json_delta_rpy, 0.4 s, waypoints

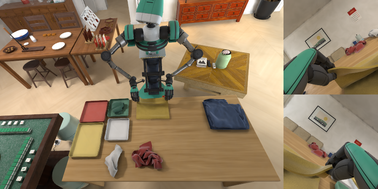R 555 -154 90, 73 13 -67, 66 11 74, 0, tips 14 38 125, 20 50 126, 3 47 125, -12 47 121, -27 49 109. L 555 103 93, 73 -11 -67, -66 9 -74, 0, tips 15 -36 125, 23 -51 126, 3 -51 126, -12 -47 122, -28 -49 109. Base. Camera 1280 -20 1108, -61 -8 -79, -1 100 -9

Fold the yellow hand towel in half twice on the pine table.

{"right": {"position": {"x": -15.1, "y": 0.6, "z": -15.9}, "rotation": {"roll": 0.3, "pitch": -1.9, "yaw": 0.0}, "thumb": {"thumb_x": 2.9, "thumb_y": 21.8, "thumb_z": -8.7}, "index": {"index_x": -1.0, "index_y": -12.1, "index_z": -4.9}, "middle": {"middle_x": 1.1, "middle_y": -5.0, "middle_z": -2.6}, "ring": {"ring_x": 0.0, "ring_y": -0.1, "ring_z": 0.0}, "little": {"little_x": 0.1, "little_y": 0.0, "little_z": 0.0}}, "left": {"position": {"x": -15.3, "y": 0.5, "z": -16.4}, "rotation": {"roll": 0.0, "pitch": -1.8, "yaw": 0.0}, "thumb": {"thumb_x": 2.6, "thumb_y": -24.4, "thumb_z": -9.6}, "index": {"index_x": -3.4, "index_y": 14.0, "index_z": -6.2}, "middle": {"middle_x": 1.1, "middle_y": 6.0, "middle_z": -2.8}, "ring": {"ring_x": 0.0, "ring_y": -0.6, "ring_z": 0.0}, "little": {"little_x": 0.1, "little_y": 0.1, "little_z": 0.0}}, "base": {"forward": -0.2, "left": 0.0, "turn_left": 0.0}}
